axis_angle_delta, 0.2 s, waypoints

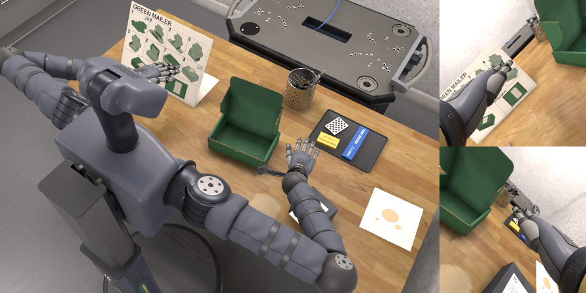R 448 -302 916, 25 6 -97, 93 25 26, 30, tips 56 104 75, 27 143 97, 4 153 102, -17 145 97, -40 123 85. L 447 299 918, 25 -7 -97, -93 26 -26, 29, tips 55 -104 74, 27 -144 97, 4 -153 102, -18 -145 98, -40 -123 86. Base. Camera -243 -491 2063, 45 32 -83, 59 -81 0

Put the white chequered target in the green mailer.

right position: 0.0 0.0 0.0; gripper: 2.9; thumb: 0.0 0.0 0.0; index: 0.0 0.0 0.1; middle: 0.0 0.0 0.0; ring: 0.0 0.0 0.0; little: 0.0 -0.1 -0.1
left position: 0.0 0.0 0.0; gripper: 2.9; thumb: 0.0 0.0 0.0; index: 0.0 0.0 0.0; middle: 0.0 0.0 0.1; ring: 0.0 0.0 -0.1; little: 0.0 0.0 0.0
base: 4.9 0.0 0.1
